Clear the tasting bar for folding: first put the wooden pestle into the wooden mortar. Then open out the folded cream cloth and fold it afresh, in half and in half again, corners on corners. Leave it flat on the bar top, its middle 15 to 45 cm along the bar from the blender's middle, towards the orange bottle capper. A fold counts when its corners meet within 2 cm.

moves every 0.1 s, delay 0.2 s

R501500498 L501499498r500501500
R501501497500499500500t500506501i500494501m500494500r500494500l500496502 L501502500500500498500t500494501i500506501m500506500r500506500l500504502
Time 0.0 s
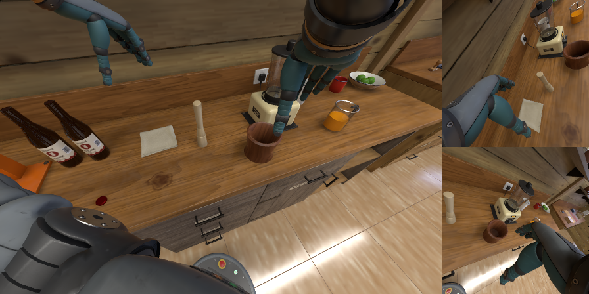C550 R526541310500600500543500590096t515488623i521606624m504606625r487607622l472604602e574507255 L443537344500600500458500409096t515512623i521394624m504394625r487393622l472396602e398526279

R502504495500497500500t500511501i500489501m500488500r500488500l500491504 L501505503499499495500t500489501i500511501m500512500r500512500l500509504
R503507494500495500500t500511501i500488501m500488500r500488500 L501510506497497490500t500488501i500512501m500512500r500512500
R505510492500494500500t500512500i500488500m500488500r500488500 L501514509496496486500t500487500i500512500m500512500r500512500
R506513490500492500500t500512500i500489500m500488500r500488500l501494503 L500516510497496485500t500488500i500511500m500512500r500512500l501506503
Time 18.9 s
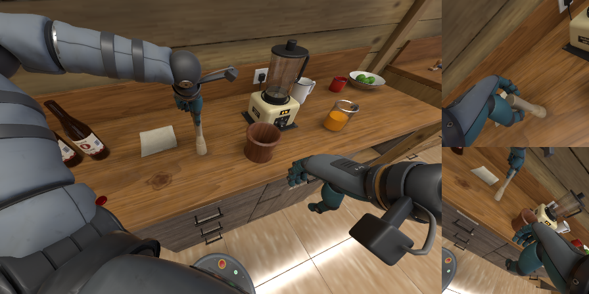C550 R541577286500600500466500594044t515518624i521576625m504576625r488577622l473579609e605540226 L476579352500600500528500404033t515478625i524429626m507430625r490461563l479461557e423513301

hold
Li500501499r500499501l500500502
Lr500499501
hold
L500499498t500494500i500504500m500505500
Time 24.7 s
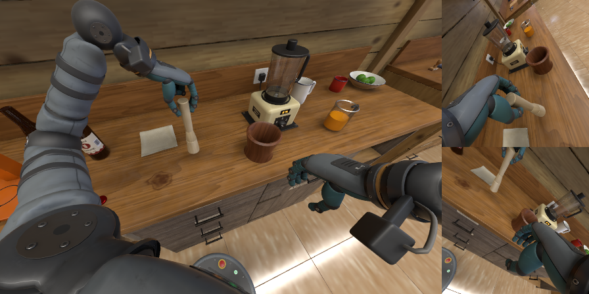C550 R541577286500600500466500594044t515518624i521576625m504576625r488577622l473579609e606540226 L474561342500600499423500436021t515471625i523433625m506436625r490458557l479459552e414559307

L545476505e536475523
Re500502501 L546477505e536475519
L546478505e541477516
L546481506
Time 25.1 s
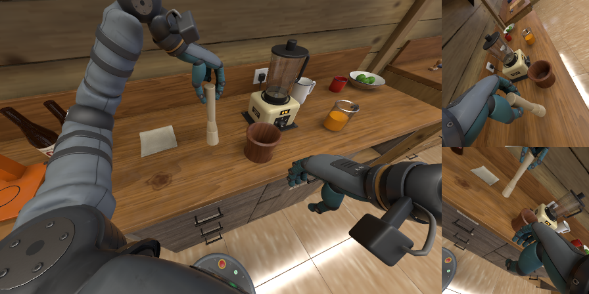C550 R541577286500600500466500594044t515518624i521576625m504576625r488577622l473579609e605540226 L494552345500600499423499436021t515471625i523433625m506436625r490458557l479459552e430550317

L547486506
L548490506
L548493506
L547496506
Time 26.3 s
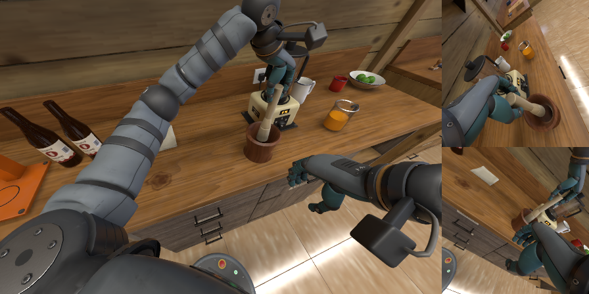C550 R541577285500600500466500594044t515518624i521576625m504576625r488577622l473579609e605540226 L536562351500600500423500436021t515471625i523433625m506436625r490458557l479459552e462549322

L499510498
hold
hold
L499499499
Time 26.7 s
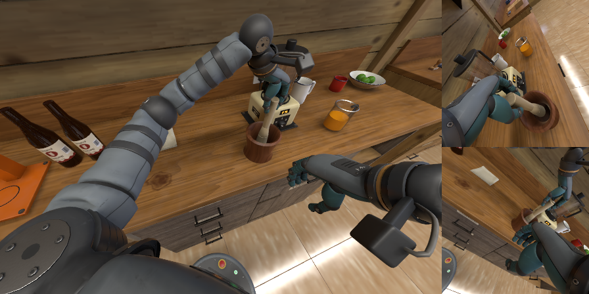C550 R541577286500600500466500594044t515518624i521576625m504576625r488577622l473579609e605540226 L536568351500600500423500436021t515471625i523433625m506436625r490458557l479459552e460553322

hold
L499500499
L499502499
L499504499
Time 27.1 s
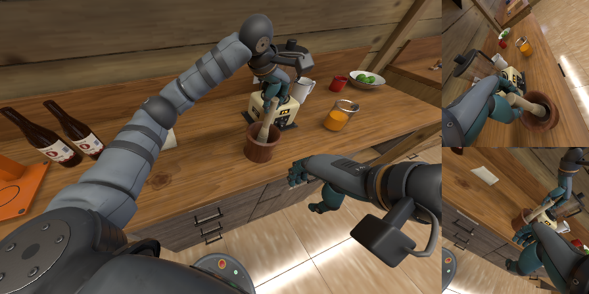C550 R541577286500600500466500594044t515518624i521576625m504576625r488577622l473579609e605540226 L536568351500600500423500436021t515471625i523433625m506436625r490458557l479459552e460553322

L499504499
L498504499e497500500
L498504499
L499504499
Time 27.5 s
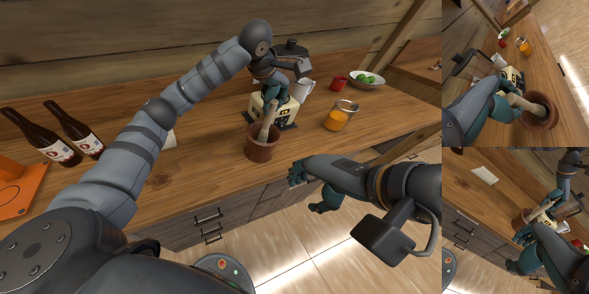C550 R541577286500600500466500594044t515518624i521576625m504576625r488577622l473579609e605541226 L535571352500600500423500436021t515471625i523433625m506436625r490458557l479459552e459554322

L500505499
L499505499
L499504499
L499504499
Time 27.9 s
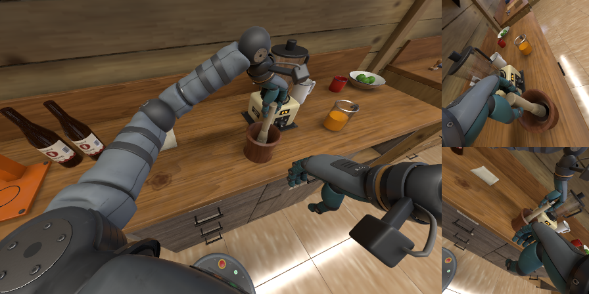C550 R541577286500600500466500594044t515518624i521576625m504576625r488577622l473579609e605541226 L535573352500600500423500436021t515471625i523433625m506436625r490458557l479459552e458555322

L499504499
L499504499
L499505499
L499505499
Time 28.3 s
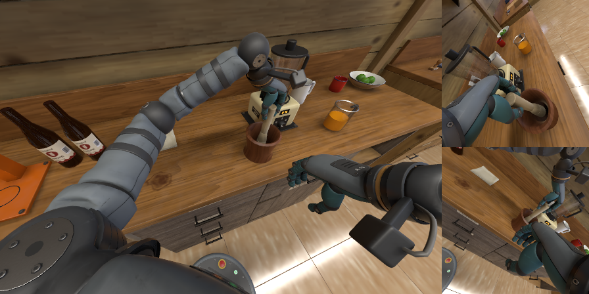C550 R541577286500600500466500594044t515518624i521576625m504576625r488577622l473579609e605541226 L536575352500600500423500436021t515471625i523433625m506436625r490458557l479459552e458556322

L499504499
L499503499
hold
hold
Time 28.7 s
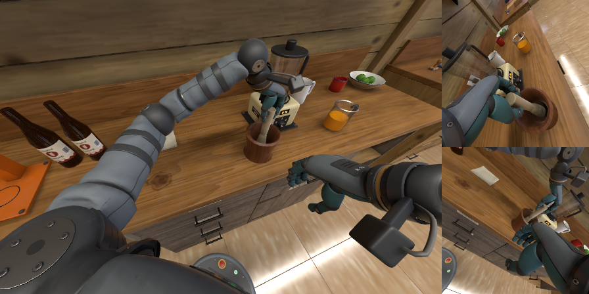C550 R541577286500600500466500594044t515518624i521576625m504576625r488577622l473579609e605541226 L536577352500600500423500436021t515471625i523433625m506436625r490458557l479459552e458558322

L499501499t500496499i500503500m500501500
Lt500499500i500501500m500501500
Lt500501500i500499500m500499500
L499501498t500502500i500498500m500498500
Lt500502500i500498500m500497500
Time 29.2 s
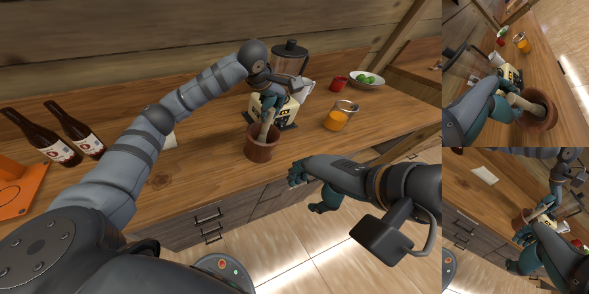C550 R541577286500600500466500594044t515518624i521576625m504576625r488577622l473579609e605541226 L536577352500600500423500436022t515472625i524433626m506435625r490458557l479459552e458558322

Lt500503500i500497500m500497500
Lt500507500i500493500m500493500r500500502l500501502
Li500495500r500501504l500501504
Li500498500l500501503
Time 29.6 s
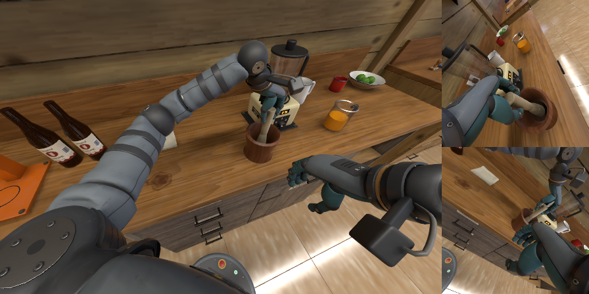C550 R541577286500600500466500594044t515518624i521576625m504576625r488577622l473579609e605541226 L536578352500600500423500436028t514475625i523430625m506432625r490458557l479459552e458558321

hold
Lr500500502l500500502
hold
Lr500500502
Lr500500502l501500502
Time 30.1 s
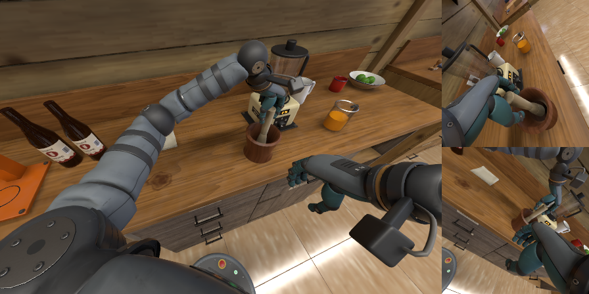C550 R541577286500600500466500594044t515518624i521576625m504576625r488577622l473579609e605541226 L536578352500600500423500436038t514480625i523426626m506427625r490459563l478460557e458558321

Lr500500502
L499496499t501503500i500496500m500496500r500500502
L499485499t501509500i500491500m500491500l500500501
L497473500t500514500i500486500m500486500r500501501
L494462500t500517500i500484500m500483500
L485460501500497500500t500518500i500483500m500483500
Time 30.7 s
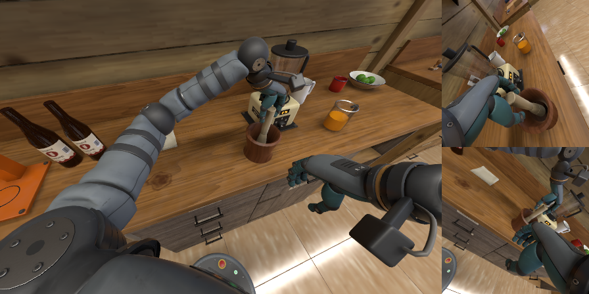C550 R541577286500600500466500594044t515518624i521576625m504576625r488577622l473579609e605541226 L535573352500600500423500436050t515485625i524420626m506420625r490459565l478461559e459554322

L469472503500492500500
L455488506500488500500t500506499
L448498507500488500500m500498500
L448503507500488500500
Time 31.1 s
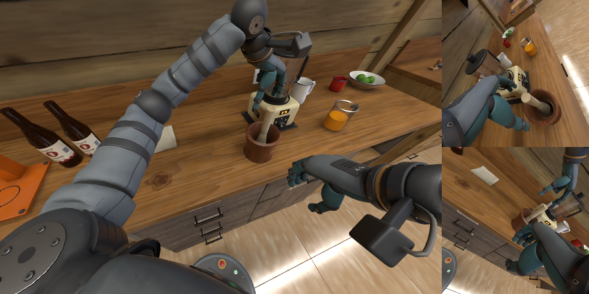C550 R541577286500600500466500594044t515518624i521576625m504576625r488577622l473579609e605541226 L526560353500600500428500430089t515505625i524401626m506402625r490460566l478461559e452549322

L449504507500488501500e461504493
L450505507500488501500
L450508506500488500500
L452513506499488500500
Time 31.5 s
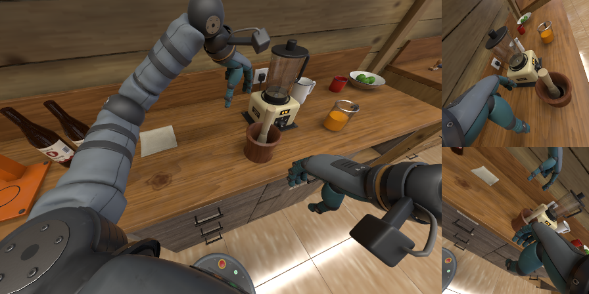C550 R541577286500600500466500594044t515518624i521576625m504576625r488577622l473579609e605541226 L504561357500600501443500418090t515505624i524401626m506401625r490460566l478461559e435551319

L454519506499488500500
L456524506500488501500
L458527505500488501500
L459528505500488500500
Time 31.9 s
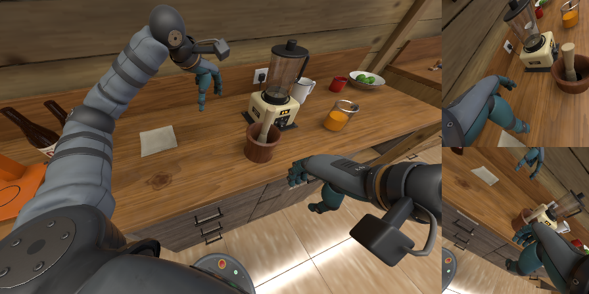C550 R541577286500600500466500594044t515518624i521576625m504576625r488577622l473579609e606541226 L483568360501600500459500409090t515506624i524401626m506401625r490460566l478461559e419555311

L459528505500488500500
L459528505500488500500
L459528505500488501500
L459529505500488501500
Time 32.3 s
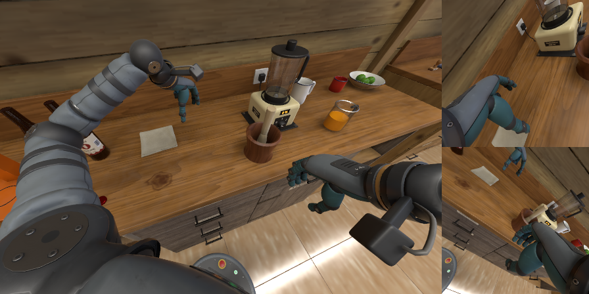C550 R541577286500600500466500594044t515518624i521576625m504576625r488577622l473579609e606541226 L465580363500600500476500403090t515506624i524401626m506401625r490460566l478461559e406556300

L459529505501488500500
L459528504501488500500
L459528504500488500500
L461531505500489500500
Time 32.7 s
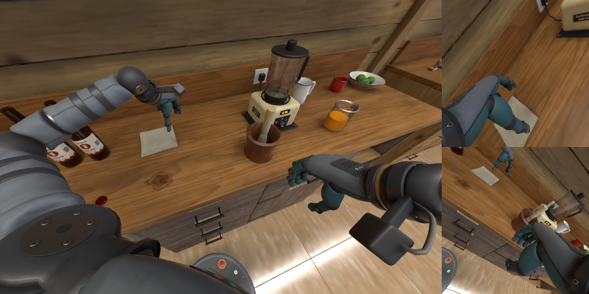C550 R541577286500600500466500594044t515518624i521576625m504576625r488577622l473579609e606541227 L444595366500600500496500400090t515506624i524401626m506401625r490460566l478461559e398552290

L465534504500492500500
L471534503
L478529502501499501500
L486521501
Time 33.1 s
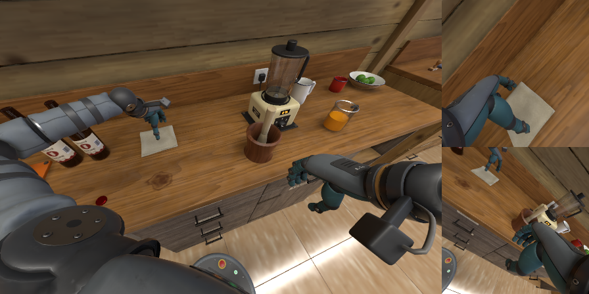C550 R541577286500600500466500594044t515518624i521576625m504576625r488577622l473579609e606541227 L430608368501600499508499400090t515506624i524401626m506401625r490460566l478461559e396549286

L495510499
L500502498500500500500
hold
hold
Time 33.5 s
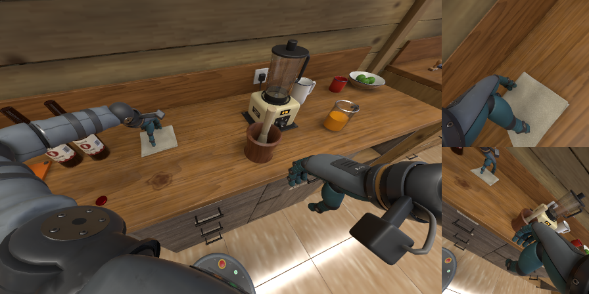C550 R542577286500600500466500594044t515518624i521576625m504576625r488577622l473579609e606541226 L425616368500600500508500400090t515506624i524401626m506401625r490460566l478461559e396549286

hold
hold
L501499499
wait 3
L501501499
L501503498
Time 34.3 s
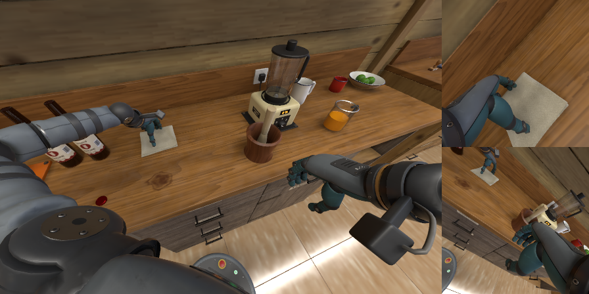C550 R541577286500600500466500594044t515518624i521576625m504576625r488577622l473579609e606541227 L425615369500600500508500400090t515506624i524401626m506401625r490460566l478461559e396550286

L501505498
L500505499
L500505499
L500505498
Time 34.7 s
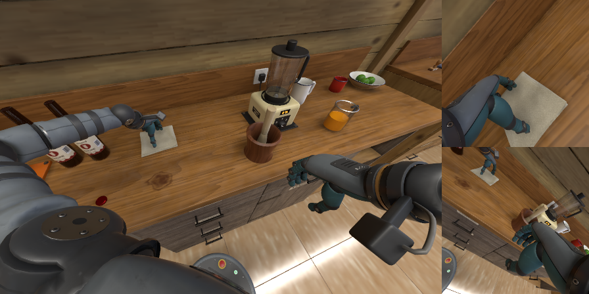C550 R541577286500600500466500594044t515518624i521576625m504576625r488577622l473579609e606541227 L425618369500600500508500400090t515506624i524401626m506401625r490460566l478461559e396550287

L500505498
L500505498
L501505498
L501507498
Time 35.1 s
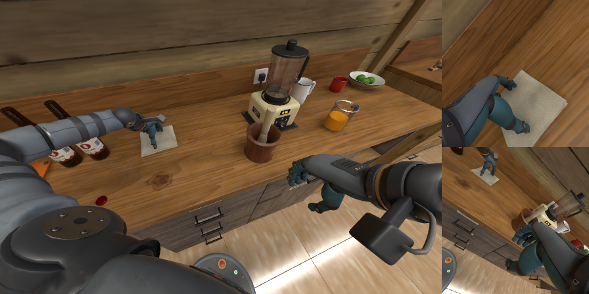C550 R541577286500600500466500594044t515518624i521576625m504576625r488577622l473579609e606541227 L425619369500600501508501400090t515506624i524401626m506401625r490460566l478461559e397551287

L500499499
hold
hold
hold
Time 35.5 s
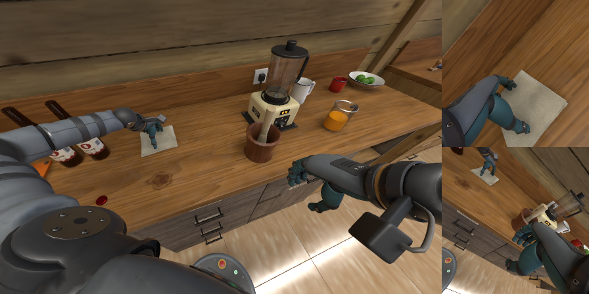C550 R542577286500600500466500594044t515518624i521576625m504576625r488577622l473579609e606541227 L425619369500600500508500400090t515506624i524401626m506401625r490460566l478461559e397551287

hold
hold
L501501498
L501502498
L499502499499497500500
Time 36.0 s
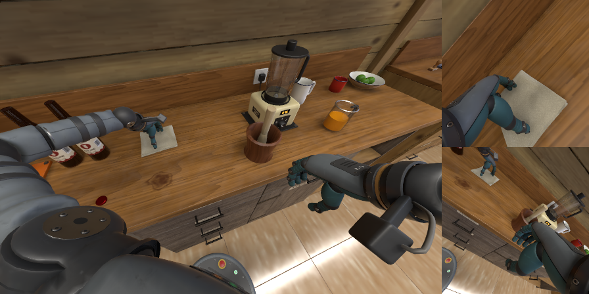C550 R541577286500600500466500594044t515518624i521576625m504576625r488577622l473579609e606541227 L425619369500600500508500400090t515506624i524401626m506401625r490460566l478461559e397551287

L495502501499491500500
L491502504499486500500
L488502505499484500500
L487502505499483500500
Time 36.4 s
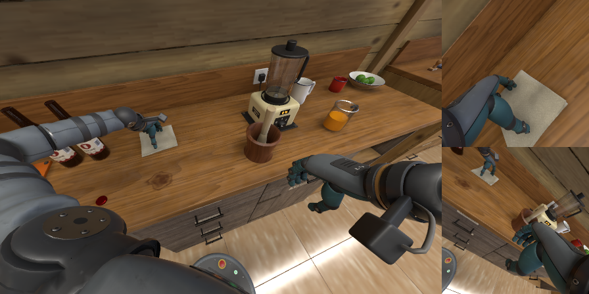C550 R541577286500600500466500594044t515518624i521576625m504576625r488577622l473579609e606541227 L424619370500600500517500401090t515506624i524401626m507401625r490460566l478461559e397552289

L488502504499483500500i500500499
L487502504499483500500
L488502505500483500500
L488502505499482500500
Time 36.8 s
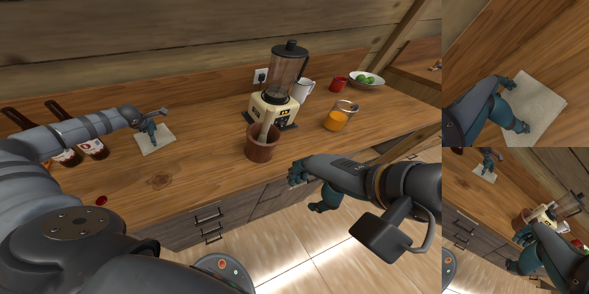C550 R541577286500600500466500594044t515518624i521576625m504576625r488577622l473579609e606541227 L419619373500600500540500408090t515506624i524401625m507401625r490460566l478461559e399555291

L487502505499482500500i500500501
L488502505499483500500t501499501m499499501
L489503504499484500500
L491503503500487500500
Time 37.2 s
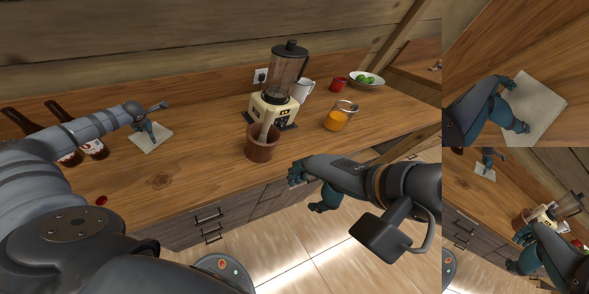C550 R541577286500600500466500594044t515518624i521576625m504576625r488577622l473579609e606541227 L413620375500600500562500422090t515506624i524401625m507401625r490460566l478461559e402560295

Lt501500500i500499500m499499500
L498503499t500496501i500501500m500502500l501500499
Lt500491502i500504501m500505500r500500497l501500497
hold
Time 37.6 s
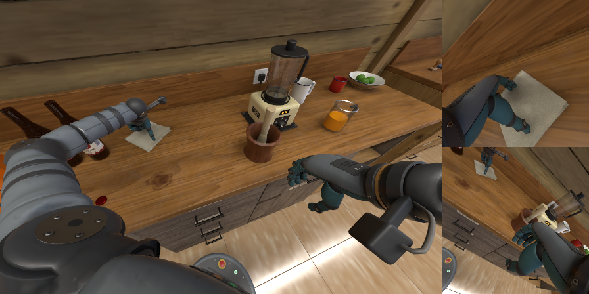C550 R541577286500600500466500594044t515518624i521576625m504576625r488577622l473579609e605541227 L411619377500600501572501431090t515506625i524401626m507402625r490460566l478461559e404561297

Lr500500497
Lt500495501m499502500r500500497l501500498
Li500501500l501499498
Lt500497500r500500497l500500498
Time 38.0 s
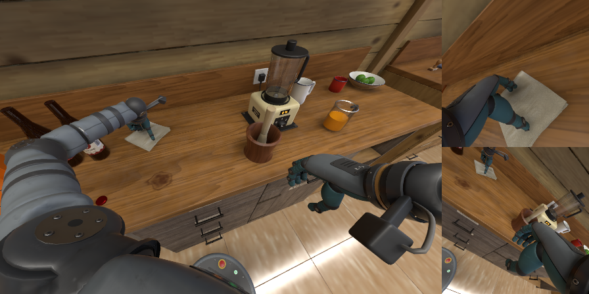C550 R541577286500600500466500594044t515518624i521576625m504576625r488577622l473579609e606541227 L411619377500600501572500431082t515502626i524404627m506405625r490460561l479460556e404561297

Lt500498500m500500501r500499497l500500498
Li500500499r500499498l500499498
Lt500499500r500498499l500499499
L500502498t501500500i500499500m500499500r500499501l500500501
L500497498i500499500r500500502l500501502
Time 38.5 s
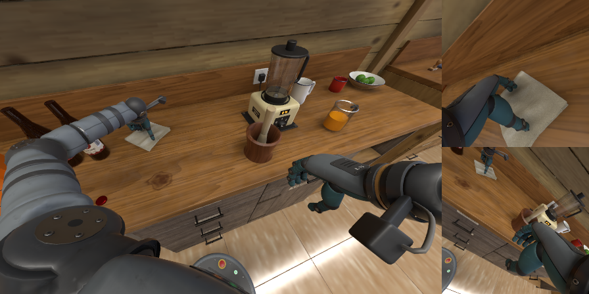C550 R541577286500600500466500594044t515518624i521576625m504576625r488577622l473579609e606541227 L411619377500600501572500431083t515503625i524404626m507405626r490459559l479459553e404561297

L500489498t500501500r500501503l501501503
L500488498r500501503
L500493498t500503499i500498500m500497500r500501505l500501504
Ll500501504
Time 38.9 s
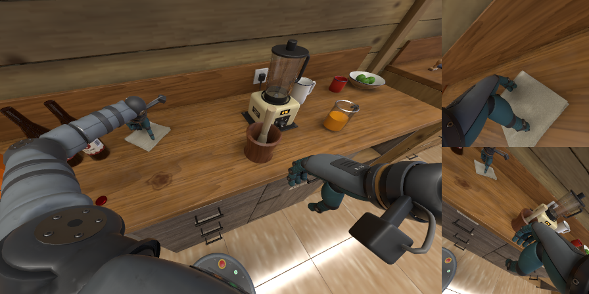C550 R541577286500600500466500594044t515518624i521576625m504576625r488577622l473579609e606541226 L411617376500600500573500431085t515504625i524403626m507404625r490459562l479460556e404560296

Lr500500502l500500502
Lr500500501l500500501
hold
L502498499500499500500t500494500i500504500m500505500
L505497500500498500500t500489500i500510500m500511500
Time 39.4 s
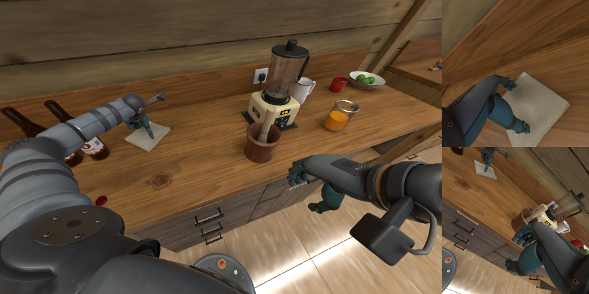C550 R541577286500600500466500594044t515518624i521576625m504576625r488577622l473579609e606541226 L411616377500600500573500431090t515506624i524401626m507401625r490460565l478461559e404560296

L508497501500497500500t500488500i500510500m500512500
L510496502500495500500t500489500i500510500m500512500
L513495503500494500500t500489500i500510500m500512500
L516494503500493500500t500489500i500510500m500512500
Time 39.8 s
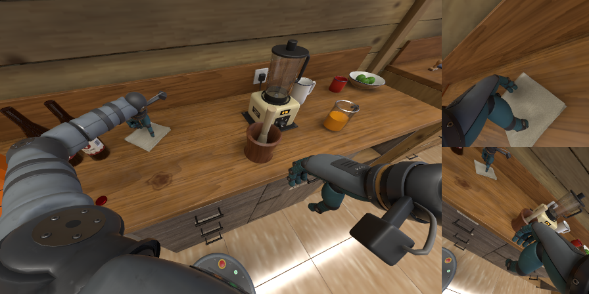C550 R541577286500600500466500594044t515518624i521576625m504576625r488577622l473579609e606541226 L413615377500600500575500434068t515495624i524411626m507412626r490460566l478461559e406562298

L519495504500492500500t500490500i500510500m500505500
L519496505501492501500t500498500i500505500m500505500
L519498505501492501500t500498500i500505500
L519501504500492500500i500502499m500502499
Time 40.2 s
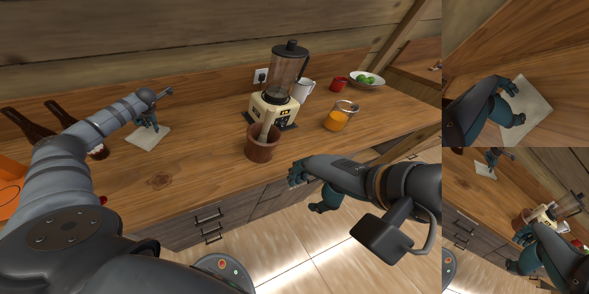C550 R541577286500600500466500594044t515518624i521576625m504576625r488577622l473579609e606541226 L420613380500600500582500443043t515482625i524423626m507424626r490460566l478461559e413565304

L517502503500493500500t500492499i500505499m500504499r500500499l501499499
L515502503500494500500t500499500i500501500m500501500r500500501l501500500
L513502503500494500500t500496499i500502500m500502500r500499500
L510502502500496500500t500502500i500499500m500498500r500500501l500500501
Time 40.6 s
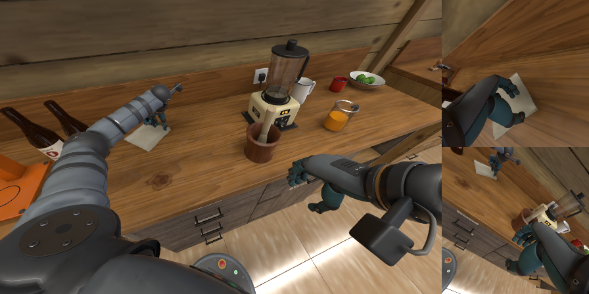C550 R541577286500600500466500594044t515518624i521576625m504576625r488577622l473579609e606541226 L428614382500600500588500452035t515479624i524428625m507428625r490460565l479461559e420568309

L506501500500497500500t500501500i500499500
hold
L501499499
hold
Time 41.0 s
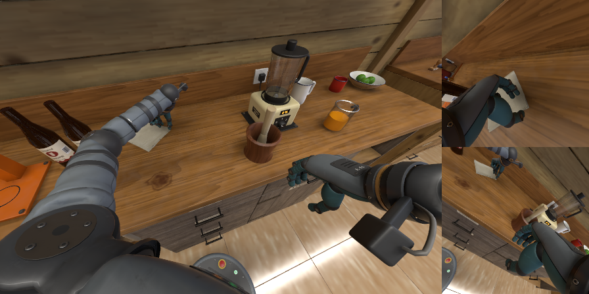C550 R541577286500600500466500594044t515518624i521576625m504576625r488577622l473579609e606541226 L431615383500600500591500458037t515479624i524427625m507427625r490460566l479461560e424569311

hold
L500505497
L499510496
L498510497
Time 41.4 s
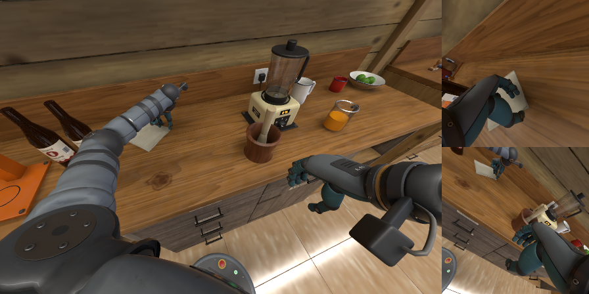C550 R541577286500600500466500594044t515518624i521576625m504576625r488577622l473579609e606541226 L431617383500600500591500458037t515479624i524427625m507427625r490460566l479461560e424569311

L499507498
hold
L501500499
hold
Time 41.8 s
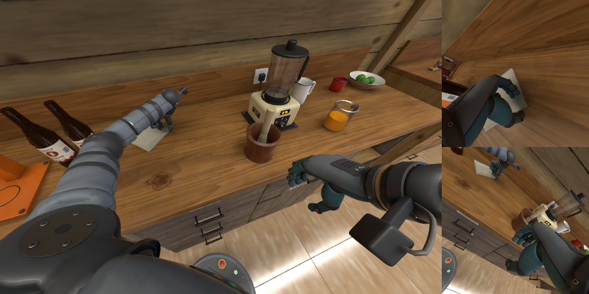C550 R541577286500600500466500594044t515518624i521576625m504576625r488577622l473579609e606541226 L431619383500600500591500458037t515479624i524427625m507427625r490460566l479461560e424570310

hold
Lt500498500i500503500m500502500
Lt500495500i500505500m500504500
Li500505500
Lt500496500i500505500m500504500
L500500498t500497500i500505500m500504500
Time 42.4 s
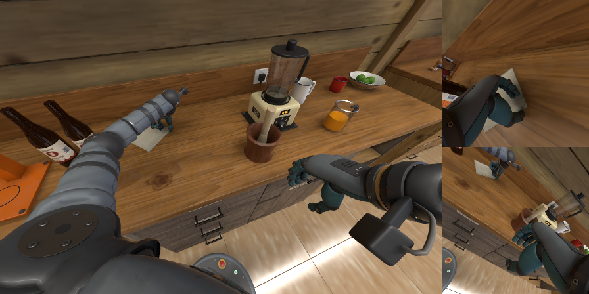C550 R541577286500600500466500594044t515518624i521576625m504576625r488577622l473579609e606541226 L431619383500600500591500458032t515476624i524430625m507429625r490460566l479461560e424570311

Lt500497500i500505500m500504500
Lt500496500i500505500m500504500
Lt500496500i500505500m500504500
Lt500496500i500506500m500504500
